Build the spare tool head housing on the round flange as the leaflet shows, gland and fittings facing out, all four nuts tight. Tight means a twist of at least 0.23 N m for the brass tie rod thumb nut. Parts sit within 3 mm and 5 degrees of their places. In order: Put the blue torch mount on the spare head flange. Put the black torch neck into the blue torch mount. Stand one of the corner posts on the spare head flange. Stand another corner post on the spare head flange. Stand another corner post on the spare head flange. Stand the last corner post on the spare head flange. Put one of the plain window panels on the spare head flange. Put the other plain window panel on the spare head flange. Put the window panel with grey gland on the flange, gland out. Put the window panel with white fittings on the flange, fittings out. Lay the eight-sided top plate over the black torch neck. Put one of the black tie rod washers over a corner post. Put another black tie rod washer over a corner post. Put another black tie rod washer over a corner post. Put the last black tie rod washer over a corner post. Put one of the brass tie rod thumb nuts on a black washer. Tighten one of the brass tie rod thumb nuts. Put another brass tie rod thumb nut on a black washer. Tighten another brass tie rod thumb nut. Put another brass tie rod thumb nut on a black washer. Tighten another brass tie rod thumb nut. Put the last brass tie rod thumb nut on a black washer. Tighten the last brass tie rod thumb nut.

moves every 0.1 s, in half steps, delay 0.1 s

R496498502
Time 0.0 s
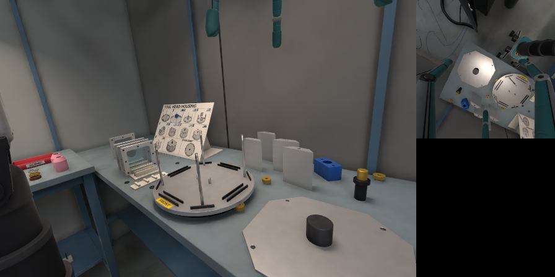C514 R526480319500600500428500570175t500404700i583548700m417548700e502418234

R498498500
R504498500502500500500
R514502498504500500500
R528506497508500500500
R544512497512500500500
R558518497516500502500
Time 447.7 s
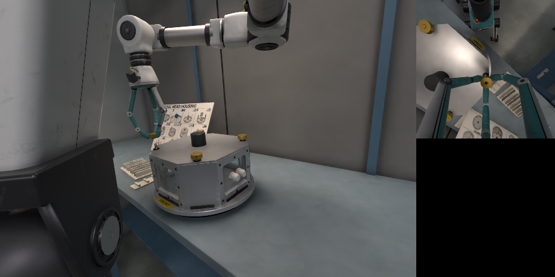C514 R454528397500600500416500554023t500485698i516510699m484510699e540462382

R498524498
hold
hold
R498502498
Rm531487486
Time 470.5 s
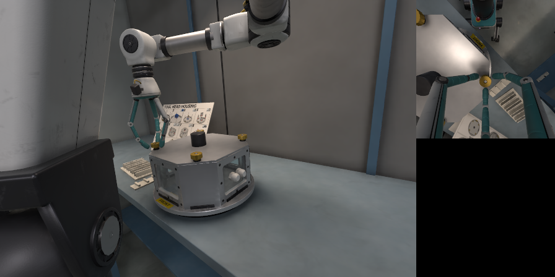C514 R453535397500600500413500549038t500475699i522512700m478512700e540461382

hold
Rt500503500i498499500m503499500
R498498498500502502500t500505500i496498500m505498500
R498498498500506502500i496498500m505498500
R498498498500510500500t500505500i496498500m504497500
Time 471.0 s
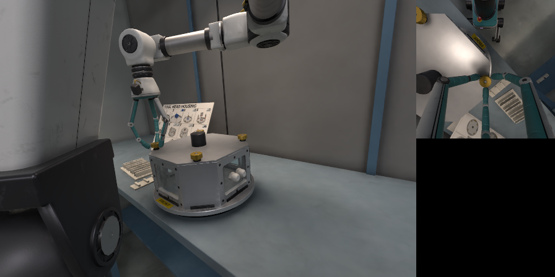C514 R453535397500600500412500548030t500479699i519511699m482511700e540461382

R498498498500522500500t500505500i496497500m504497500
R496498498500540500500t500499500i496497500m500499500
R498498500500576500500t500505498i493497497m507496497
R498498498500614500500t500515495i483492493m517490493
R500498500500640500500t500521493i476489490m524485490e504504498
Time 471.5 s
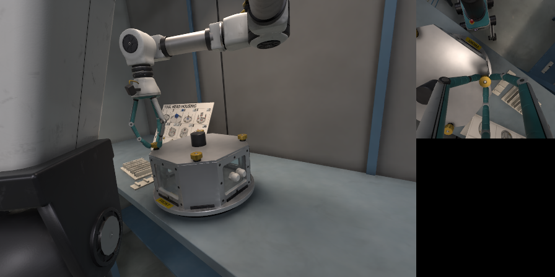C514 R453535397500600500434500575025t500481699i516508699m484510699e540462382

R498498500500654500500
R498496500500660500500i475489490m524484489
R498496500500662500500t500520493i474488489m525483489
R500496500500662500500t500521492i472488488m526482488
R500498498500662500500
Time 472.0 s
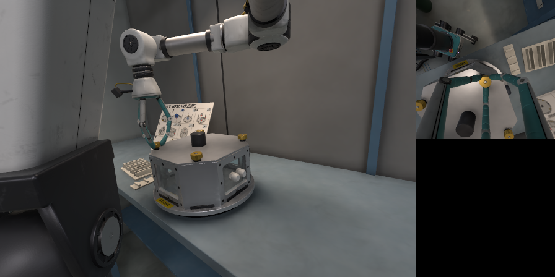C514 R453535397500600499522501598023t500482699i516508699m484509699e541463382

R500498498500662500500m527483488
R500498498500662498500
R500496498500662498500
R500496496500662498500
R498496496500664500500
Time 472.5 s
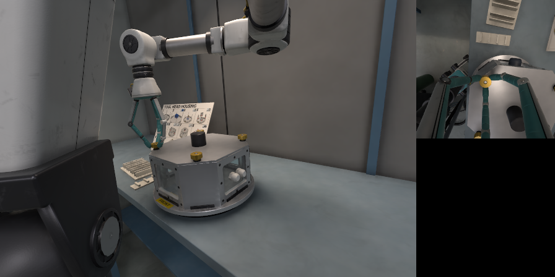C514 R453536397500600500596500527023t500482698i515508699m484509699e540465381

R498498496500664500500
R498498496500662500500
R498496496500662500500
R498496496500662500500
R498496496500662500500
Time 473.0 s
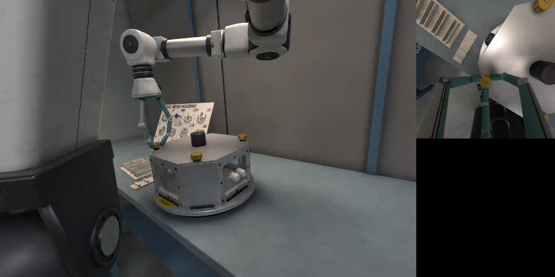C514 R453536397500600500569500427023t500482698i516508699m484509699e540469381

R496498496500662500500
R496496496500662498500t500520493i472489488
R496498496500662500500
R496496496500662500500
R496496498500662500500e498516496
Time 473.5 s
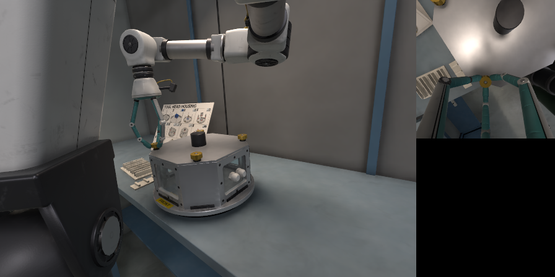C514 R453536397500600500458500409023t500482698i515509699m484509699e540473380

R496498498500662500500
R496498498500662500500
R496496498500654500500
R496496500500614500500
R496496500500568500500
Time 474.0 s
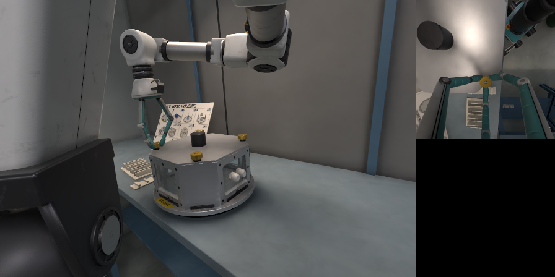C514 R453536397500600500402500481023t500482698i515509699m484509699e539476379

hold
hold
hold
hold
R496496500500492500500t500515495i478492492m521487491
R496496500500478500500t500505499i492497498m507496498
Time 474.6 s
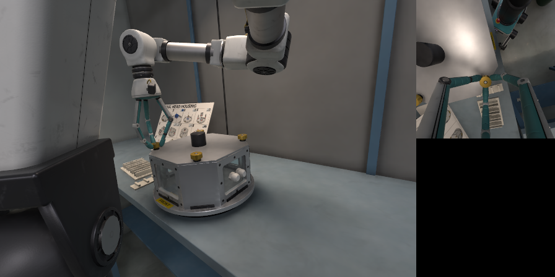C514 R453536397500600500400500502023t500482698i515509699m484509699e539478379

R496496498500436500500t500499500i501500500m499500500
R496496498500392500500t500499500i501501500m499501500
R498498498500358500500t500499500i502501500m499502500
R498498498502342500500t500499500i502501500m499502500
R498498498502338500500t500498499i503501500m497502500
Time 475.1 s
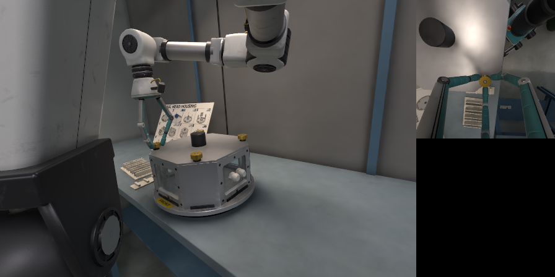C514 R453535397500600500409500458028t500479699i517510699m482510699e539476380

R500498498502336500500
R500498498500336498500i502501500m498501500
R500500498500336498500t500499501i502501500m498501500
R500498498500336500500t500499501
R500498498500336500500t500499501i501501500
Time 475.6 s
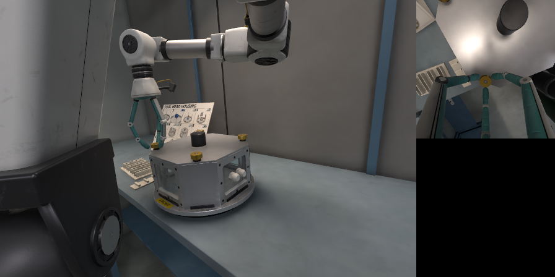C514 R453536397500600500495500400035t500476698i521511699m479512700e540471380

R500498498500334500500t500499500
R500498498502334500500t500499500
R500498498502334500500
R498498498500336500500
R498498500500336500500
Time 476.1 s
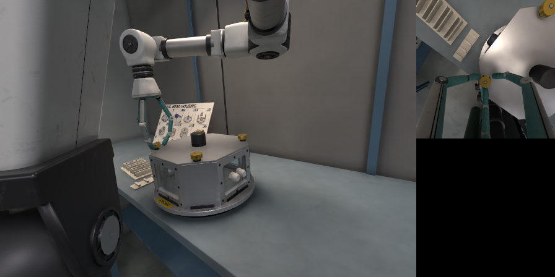C514 R454536397500600500592500460038t500475699i522512699m478513700e541467381

R498498500500336500500
R498498500500336500500
R498498498500336500500
R498498498500334500500
R496498498500334500500
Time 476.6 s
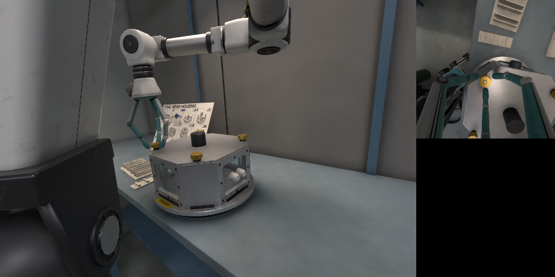C514 R454536397500600500584500555038t500475699i522512699m478513700e541465381

R496496500500334500500
R496498498500336500500
R496498498500336500500
R496498498500336500500
R496498498502334500500
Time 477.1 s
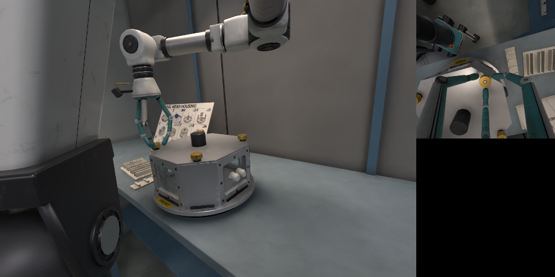C514 R453536398500600500489500599038t500475699i522512699m478513700e540463382

R498498498502342500500
R498498496500384500500
R498498496500432500500
R498498498
hold
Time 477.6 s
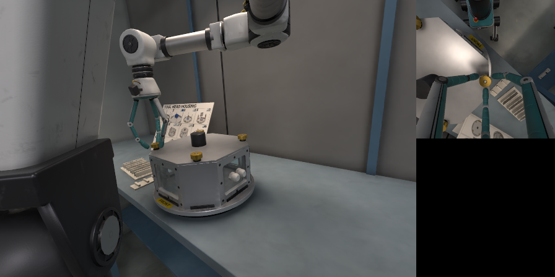C514 R453536397500600500415500552038t500475699i522512699m478513700e541461382

hold
hold
R498498498500500498500t500502500i498499500m502499500
R498498496500502498500t500504500i496498500m504497500
R498498496500504498500t500504500m504497500
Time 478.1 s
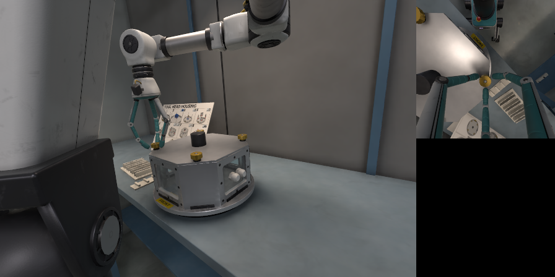C514 R453536398500600500412500548035t500476699i521512699m479512700e541461382

R498498496500510498500t500504500i496498500m504498500
R498498498500522500500t500504500i496498500m505498500
R498498498500538500500t500500501i496498500m505498500
R498498498502570500500t500504499i494497498m506496498
R500500498502602500500t500514495i482491493m517489493e504500498
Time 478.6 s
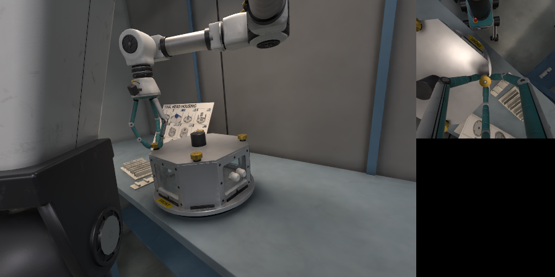C514 R453535397500600500420500560027t500479700i517509700m484510700e540461382

R500500498502626500500t500524491i471485487m527483487
R500498498500636500500t500524491i469484486m529481486
R500498498500640500500
R500498500500642500500
R500498498500642500500i469484486m528481486
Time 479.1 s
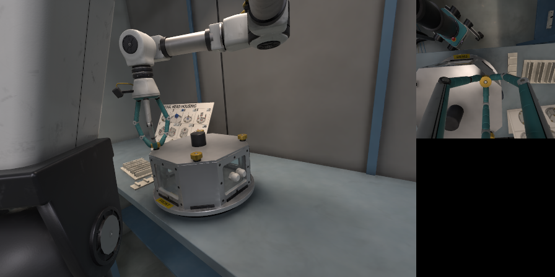C514 R453536397500600500490500599023t500482698i516509699m485510699e540462382

R500498498502642500500
R498498498502642500500
R498498498500642500500
R498498498500642500500t500520493i473485488m524483489
R500498498500642500500t500515495i479488491m518486492
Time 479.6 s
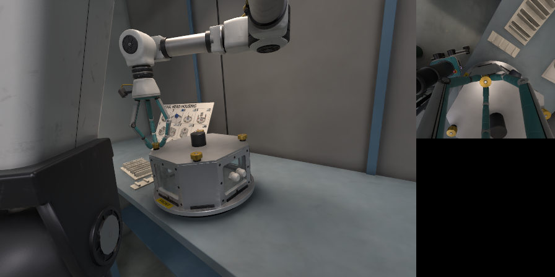C514 R454536397500600500575500566023t500482698i516509699m486509699e540464381

R500498498502642500500
R498498496502642500500t500516495
R498498496502642500500i479489492
R498496496500642500500
R498496498500642500500
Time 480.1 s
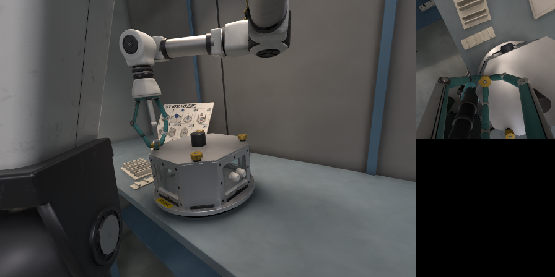C514 R454536397500600500598500478023t500481699i515509699m485509699e540467381

R498498498500642500500
R498498498500642500500
R498498498502642500500e500510498
R496496498502644500500i480488492
R496496498500640500500t500518494i479486491m520485491
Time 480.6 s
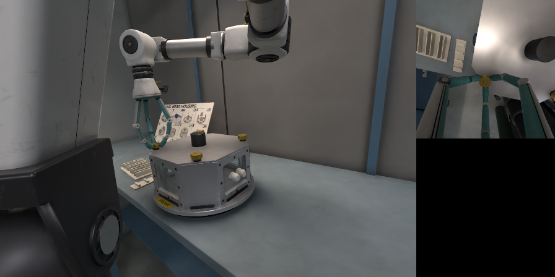C514 R453536397500600500539500408023t500481699i515509699m485509699e540470380

R498496498500628500500t500520493i476485489m523483489
R498496498500612500500t500518494i478487491m520485491
R498496498500600500500t500516495i479488492m518485492
R498496498500594498500t500519494i476487490m520483490
R498496498500592500500t500521493i472486488m522480489
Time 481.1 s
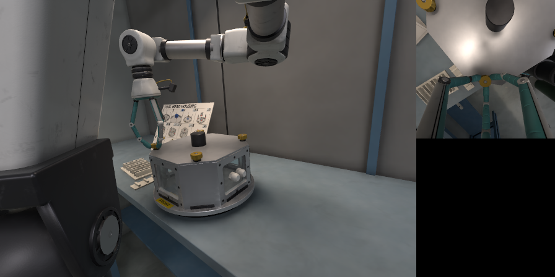C514 R453536397500600500461500408023t500481699i517507699m486510699e540472380

R498498496500592500500t500524492i468485486m524478487
R500496496500590500500i467486486m523477487
R500496496500590500500i466488486m521476488
R498496498502590500500i468491487m521473487
R496496500502592498500t501523491i468494487m520470486
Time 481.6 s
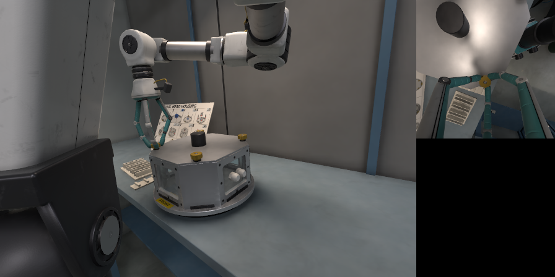C514 R453536397500600500416500446022t500482698i517502698m489514699e539475380

R496496498500592500500i467497487m518467486
R496496498500588500500t501522492i466499487m515464486
R498496498500564500500t501522492i465501487m513462486
R498498498500490500500t501523492i465503488
Rt501524492i469507490m515461486
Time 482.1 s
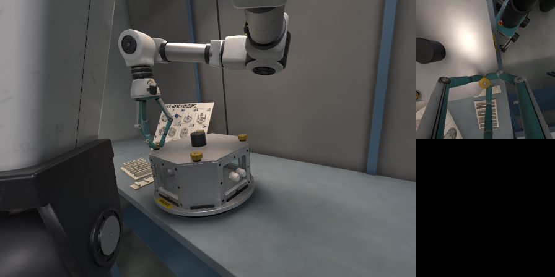C514 R453536396500600500400500496020t500482698i513498697m491516698e538478379

Rt501524491i470509490
Rt501523492i470508490
hold
R498498508502500500500
R498498508502514500500t501523492i470507490
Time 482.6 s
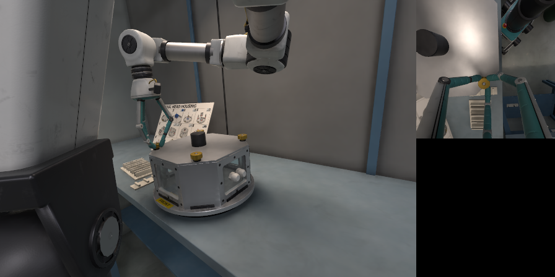C514 R453536396500600499402500481020t500482698i512503697m487514699e539477379

R498498508502528500500
R498498508502536498500
R498498508502538498500
R498498508502534498500
R498498508502528500500
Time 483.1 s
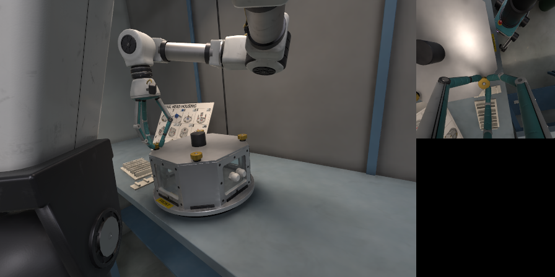C514 R453536396500600500400500498020t500482698i512503697m488515699e538478379

R500498508500520500500
hold
R500498508
hold
hold
